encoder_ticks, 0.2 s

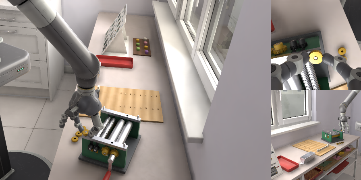R joints 27 36 40 121 -50 42 -144, 508 58 148, 0 0 -100, -99 11 0, 23, tips 0 -25 176, 30 95 176, 0 22 178, -30 95 176. Torso joints 781. Base. Camera 961 -597 858, -32 78 -54, 89 44 10
2350,2453,2499,3428,1481,2529,405,23,0,-25,176,30,95,176,0,22,178,-30,95,176,781,0,0,2048

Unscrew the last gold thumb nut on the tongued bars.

2353,2452,2502,3430,1479,2529,392,9,0,-13,172,30,95,176,0,5,172,-30,95,176,781,0,0,2048
